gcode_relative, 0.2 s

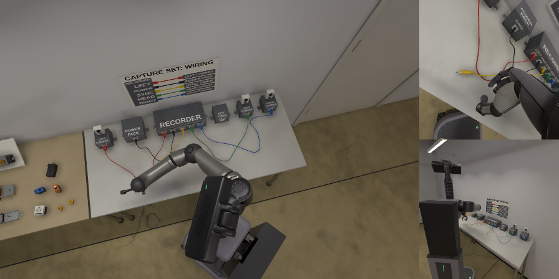R 491 47 89, -25 28 -93, 63 -68 -38, 14, tips 14 20 90, 14 56 91, 5 36 62, -8 34 55. Base. Camera 55 85 1514, 22 -31 -93, -80 -60 1

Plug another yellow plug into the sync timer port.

G91 G1 X11.7 Y-0.4 Z-7.1 A-5.1 B-5.6 C11.4 S9.0
M100 (thumb) 0.0 1.1 1.1
M100 (index) 0.2 -0.2 0.6
M100 (middle) 0.0 0.0 -0.3
M100 (ring) 0.0 0.0 -0.2
